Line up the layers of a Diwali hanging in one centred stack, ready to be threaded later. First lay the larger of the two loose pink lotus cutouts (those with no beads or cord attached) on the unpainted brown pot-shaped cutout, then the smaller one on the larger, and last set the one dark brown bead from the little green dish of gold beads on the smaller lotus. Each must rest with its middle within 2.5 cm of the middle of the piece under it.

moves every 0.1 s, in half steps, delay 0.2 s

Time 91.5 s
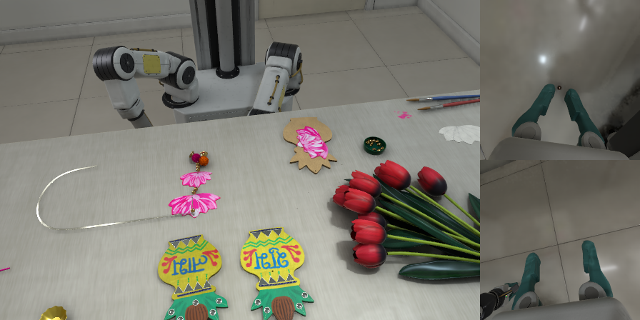C546 R436751432508577436401500488065e413635475 L508822466499600499488501599016e510691473

hold
L500500500
hold
hold
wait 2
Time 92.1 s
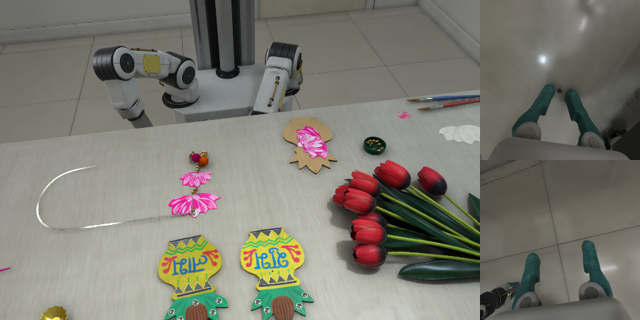C546 R436751432508577436401500488065e413635475 L508824466499600499488501599016e510693474

L500498498
hold
L500500498
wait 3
L498504502
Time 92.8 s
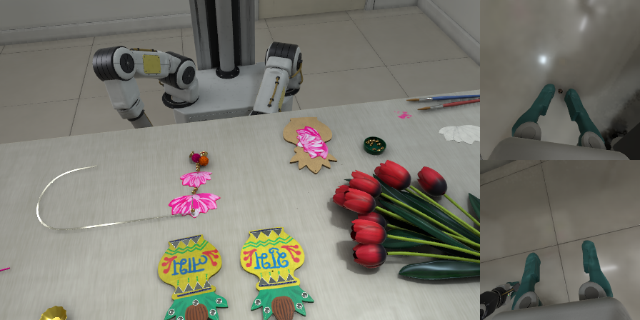C546 R436751432508577436401500488065e413636475 L508824466499600499488501599016e510693474

L498510502
L500512502
L502510500
hold
hold
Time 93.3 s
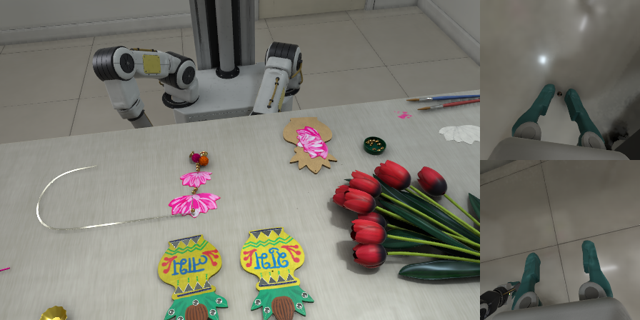C546 R436751432508577436401500488065e413635475 L507825466499600499488501599016e510695474

L502510500500500500494
L502510500500500500492
hold
hold
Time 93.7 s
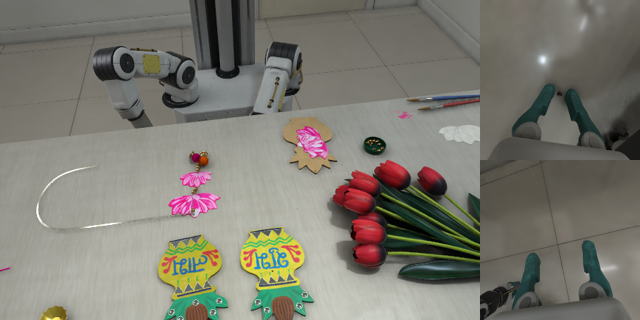C546 R436751432508577436401500488065e413636475 L507825466499600499488501599016e510695474

L502510502500500500497
hold
hold
hold
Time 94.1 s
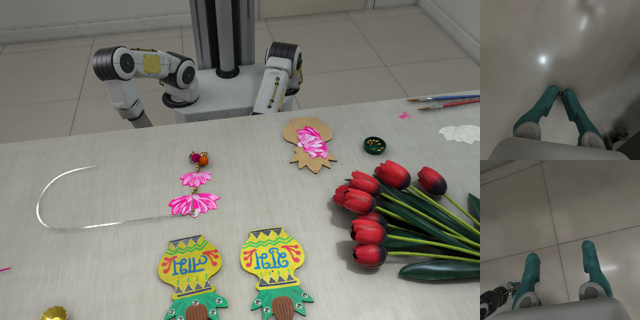C546 R436751432508577436401500488065e413636475 L507826466499600499488501599006e511695474

hold
L500504500
L500500500
L500494500
L500490500
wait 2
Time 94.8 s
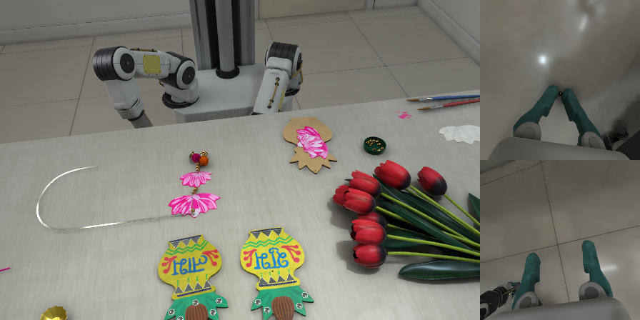C546 R436751432508577436401500488065e413636475 L508825466499600499488501599006e510695474

hold
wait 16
R500496500 L500494500
R500490500e500490500 L500488500e498490502
R500480502e498482500 L500482500e498484502
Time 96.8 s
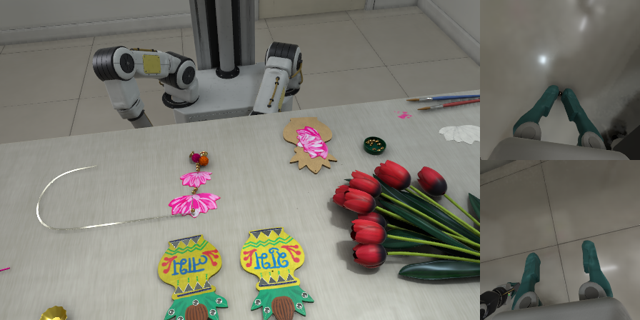C546 R436751432508577436401500488065e413636475 L507824466499600499488501599006e510694474

R500474502e498476500 L500476500e500478502
R500470500e500472500 L500470500e500472502
R502462500e500464500 L500464500e500464500
R502454500e500456500 L500456500e500458500
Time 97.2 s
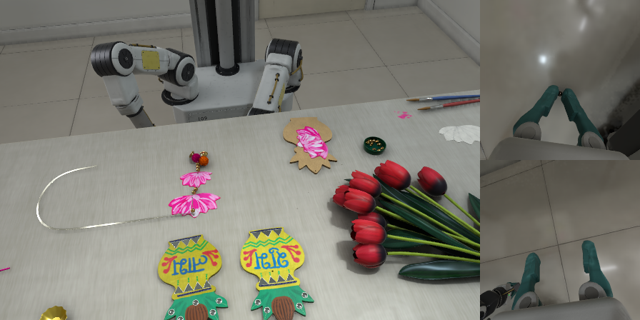C546 R436747432508577436401500488065e413632475 L507820466499600499488501599006e510691474

R500450502e502452502 L500450500e500452500
R500444500e503446505 L500444500e498446498
R500448500e501450504 L500448500e498450498
R502454500e500456500 L500454500e500456500
